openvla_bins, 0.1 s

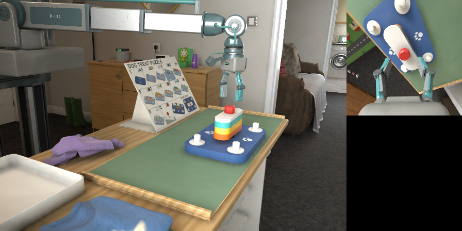R 196 -67 1027, -2 96 27, -52 -24 82, 64. Camera 389, 1 -96 -27

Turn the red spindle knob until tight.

128 118 125 128 128 128 255
